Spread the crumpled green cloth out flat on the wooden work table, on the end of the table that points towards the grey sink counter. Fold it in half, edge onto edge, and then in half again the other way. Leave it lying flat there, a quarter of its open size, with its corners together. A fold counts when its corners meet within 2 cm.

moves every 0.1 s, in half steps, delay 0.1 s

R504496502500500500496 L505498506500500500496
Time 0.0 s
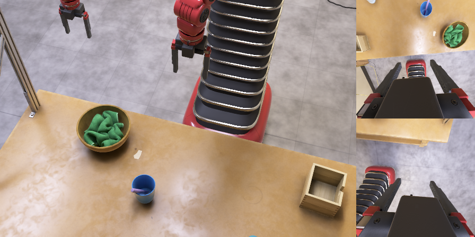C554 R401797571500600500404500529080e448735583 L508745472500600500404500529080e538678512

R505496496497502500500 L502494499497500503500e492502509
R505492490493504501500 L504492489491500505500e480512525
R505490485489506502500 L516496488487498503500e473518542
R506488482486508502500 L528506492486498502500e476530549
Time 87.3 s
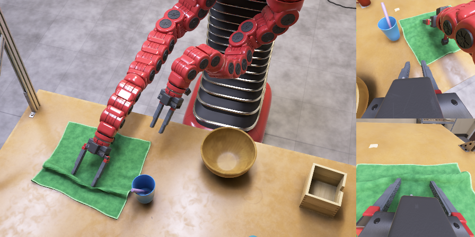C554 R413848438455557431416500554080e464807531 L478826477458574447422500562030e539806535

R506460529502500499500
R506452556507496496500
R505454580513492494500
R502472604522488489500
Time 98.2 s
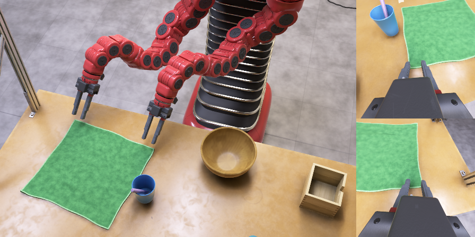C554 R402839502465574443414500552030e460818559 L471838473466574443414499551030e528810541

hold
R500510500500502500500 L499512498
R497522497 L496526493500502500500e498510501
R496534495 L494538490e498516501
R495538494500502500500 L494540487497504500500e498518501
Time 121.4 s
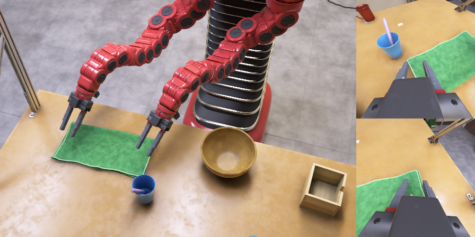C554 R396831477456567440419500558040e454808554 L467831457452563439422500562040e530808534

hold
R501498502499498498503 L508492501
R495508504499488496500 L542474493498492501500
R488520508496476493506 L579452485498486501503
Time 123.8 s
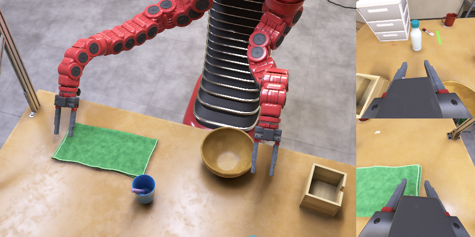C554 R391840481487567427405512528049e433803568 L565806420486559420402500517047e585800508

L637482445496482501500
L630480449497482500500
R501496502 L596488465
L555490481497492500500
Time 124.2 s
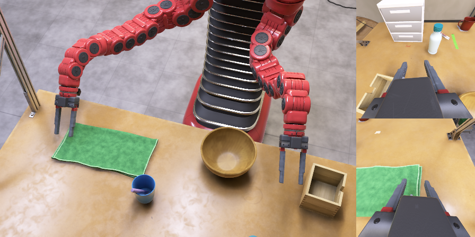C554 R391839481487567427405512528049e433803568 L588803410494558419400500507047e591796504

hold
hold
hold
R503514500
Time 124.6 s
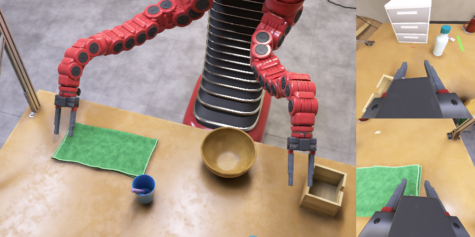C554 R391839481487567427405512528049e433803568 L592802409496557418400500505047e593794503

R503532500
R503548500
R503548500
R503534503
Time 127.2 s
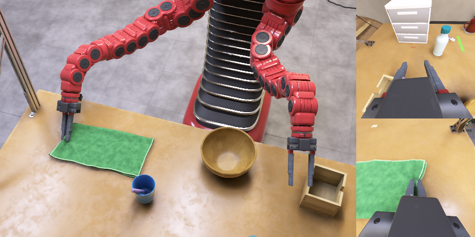C554 R391848481487567427405512528008e434809567 L593802409496557418400500505047e593794503

R516476497505500522500
R523466496508500530500
R523464496507500533500
R513466497507502526500
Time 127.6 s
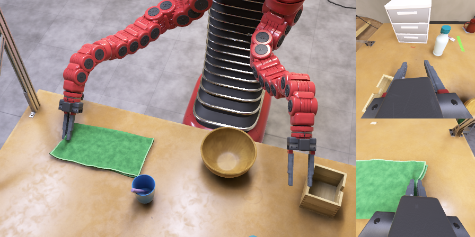C554 R393846480482568429404503528007e438809567 L592802409496557418400500505047e593794503

hold
R501488502501502507500
hold
hold
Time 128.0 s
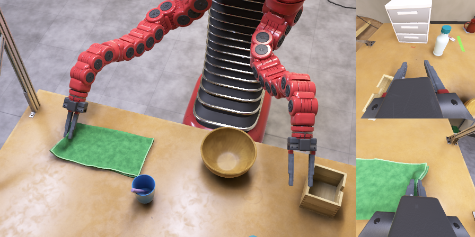C554 R395842480474567431404492529007e443810564 L593802409496557418400500505047e593794503

hold
hold
R529484491505498515500
R557470483508498530500e590528449
R585460477511498541500e641544418
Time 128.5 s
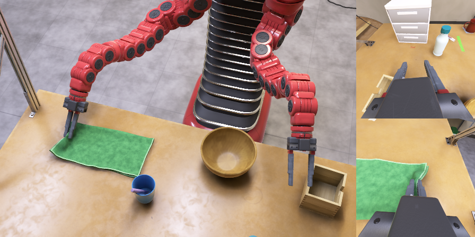C554 R395842480473567431405491529007e444811564 L592802409496557418400500505047e593794503

R597462477512500542500e665550403
R605470478514502541500e672544402
R611478478514504538500
R623484474513504534500
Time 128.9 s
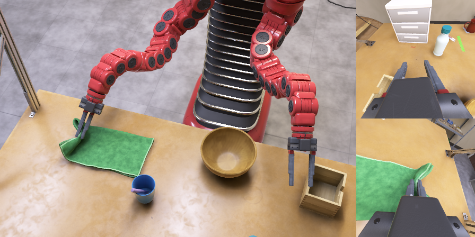C554 R409836476460563433409468525007e467818551 L593802408496557418400500505047e593794504

R627488473512504529500
R630490470511504522500
R631494469509504516500
R630502470506504510500 L501498502
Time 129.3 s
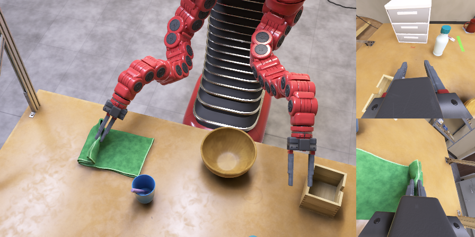C554 R428834471449560438415453524007e493821541 L593802409496557418400500505047e593794504

R626512471505504509500
R614522473
R601532476503502503500
R587536481
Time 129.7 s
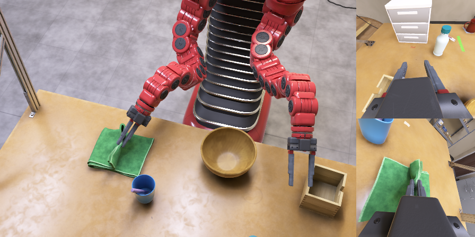C554 R448835466445559441418448524007e512823538 L593802408496557418400500505047e593794504

R572536486503500500500
R560532487
R549526489
R533518493
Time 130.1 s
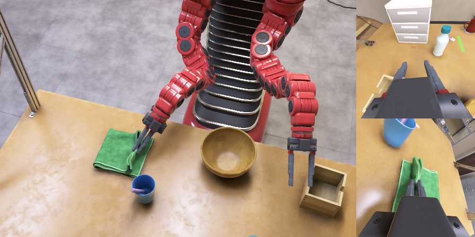C554 R460841463445560442419447523007e521827538 L593802408496557418400500505047e593794504

R519508497
hold
hold
hold
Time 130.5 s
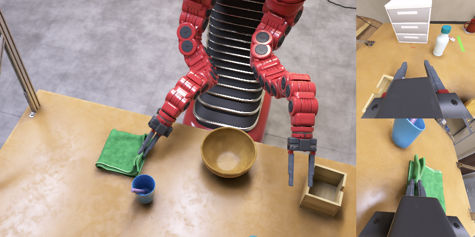C554 R464844462445560442419447523007e524828538 L593802408496557418400500505047e593794504

hold
hold
R498498501
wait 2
R498496501
R494496502
R485498505500502500500
R478500508
R474500509
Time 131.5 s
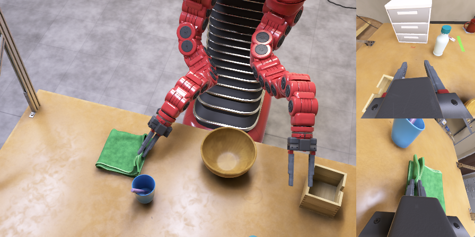C554 R464844462445560442419447523007e524828538 L593802408496557418400500505047e593794504

R475500508
hold
hold
hold
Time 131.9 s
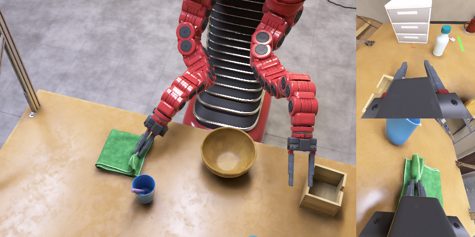C554 R460844463444560443419447524007e521829538 L593802408496557418400500505047e593794504

hold
R488476505
R475454508
R461434513e465454490 Le497498497
R451428516
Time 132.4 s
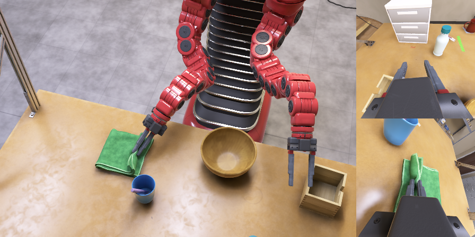C554 R459842463444560443419447524007e520827538 L593803408496557418400500505047e593794504

R439426518499498498500
R429428519
R416432522497498500500
R409438523497498500500
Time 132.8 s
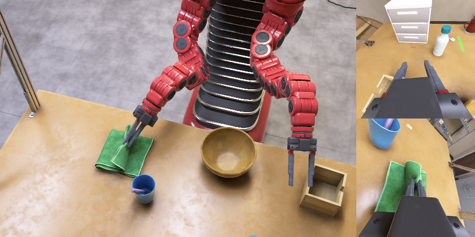C554 R450831466445560442418447524007e513819536 L593802408496557418400500505047e593794504

R402452527495498497500
R399466526495498494500
R397478528493498492500
R399486526494498490500
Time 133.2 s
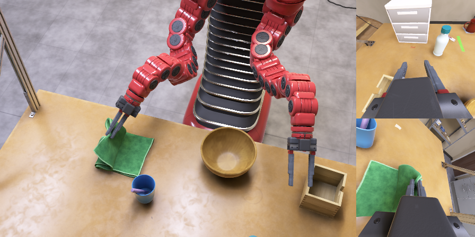C554 R437823469445559441418448524007e498814537 L593802408496557418400500505047e593794504

R404500527492498488500
R409512526493498485500
R415524523493498485500
R422528523493498485500
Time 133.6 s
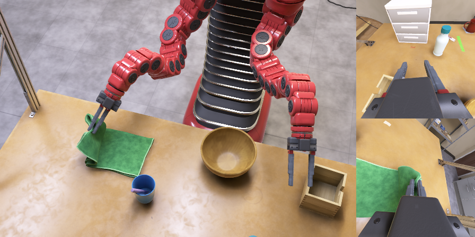C554 R419822473450561438415454525007e481812542 L593802408496557418400500505047e593794504

R443522517
hold
hold
hold
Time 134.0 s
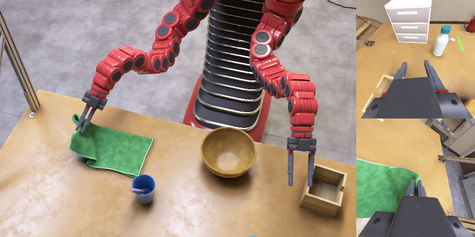C554 R408826476454562436412460526007e469814547 L592802409496557418400500505047e593794504

hold
hold
hold
hold
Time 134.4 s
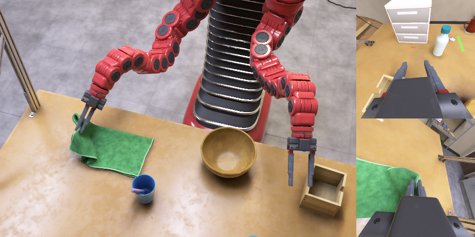C554 R408826476454562436412461526007e468814548 L592802408496557418400500505047e593794504

R503496500
hold
R503496500
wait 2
R536506493502500506500
R571514484505502512500
R604522477507502515500
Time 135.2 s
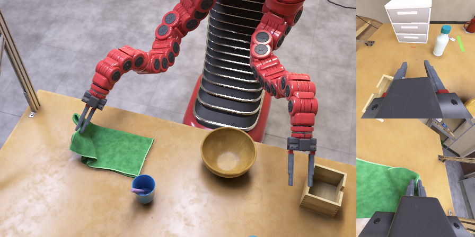C554 R409826476454562436412460525007e469814547 L592802408496557418400500505047e593794504

R615524475509504516500e641530458
R620524473507504515500e640524466
R623524474508504512500
R623526474506502510500
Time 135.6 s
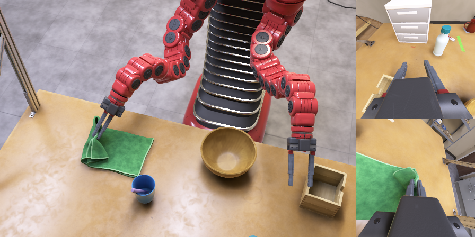C554 R426830471449560439415453524007e490819541 L593802408496557418400500505047e593794504

R620526473505502509500
R608534475505502506500
R598540479
R582540482
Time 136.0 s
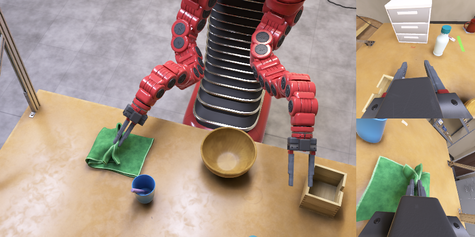C554 R444835467445559441418448524007e509822538 L593803408496557418400500505047e593794504

R569536485501502502500
R558530487
R547526491
R532516494
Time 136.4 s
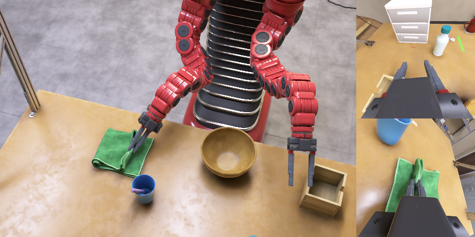C554 R456841464444560442418447524007e519827538 L593802408496557418400500505047e593794504

R519508497502500499500
hold
hold
hold
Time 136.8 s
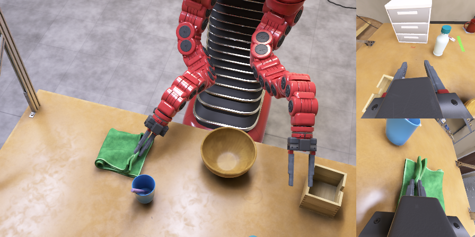C554 R461844463444560443419447524007e522828538 L593802408496557418400500505047e593794504

hold
hold
R498498504
hold
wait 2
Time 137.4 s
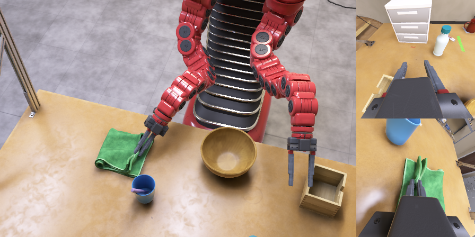C554 R461844463444560443418447524007e522828538 L593802408496557418400500505047e593794504

hold
R504498502
R510498499
R514498498
R516496497
R511496498
